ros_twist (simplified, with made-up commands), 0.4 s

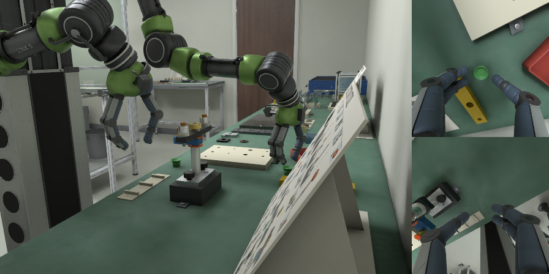R 322 -150 163, 0 0 -100, -50 -87 0, 40, tips 0 -29 145, 12 28 147, -12 28 147. L 570 187 52, -2 -5 -100, 51 86 -5, 41, tips 0 30 146, 12 -29 147, -12 -29 147. Base. Camera 711 -693 313, -39 89 -23, 92 39 -3

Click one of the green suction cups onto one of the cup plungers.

right_twist: {linear: {x: -0.001, y: 0.000, z: 0.000}, angular: {x: 0.00, y: 0.00, z: 0.00}}
right_gripper: {position: 0.040}
right_thumb: {thumb_x: 0.000, thumb_y: 0.000, thumb_z: 0.000}
right_index: {index_x: 0.000, index_y: 0.000, index_z: 0.000}
right_middle: {middle_x: 0.000, middle_y: 0.000, middle_z: 0.000}
left_twist: {linear: {x: 0.001, y: 0.001, z: -0.002}, angular: {x: 0.01, y: 0.00, z: 0.00}}
left_gripper: {position: 0.041}
left_thumb: {thumb_x: 0.000, thumb_y: 0.000, thumb_z: 0.000}
left_index: {index_x: 0.000, index_y: 0.000, index_z: 0.000}
left_middle: {middle_x: 0.000, middle_y: 0.000, middle_z: 0.000}
cmd_vel: {linear: {x: 0.000, y: 0.000}, angular: {z: 0.000}}
